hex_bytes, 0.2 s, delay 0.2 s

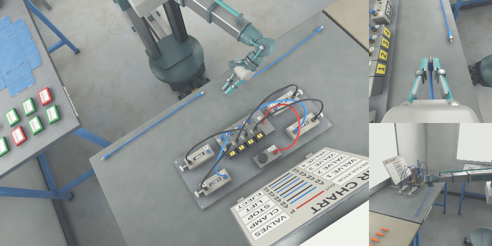R -3 1017 489, -66 64 -41, -46 9 88, 12. Base. Camera 1066, -18 93 32, 98 19 0

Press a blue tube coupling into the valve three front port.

8297828107D171C939FF9800800800
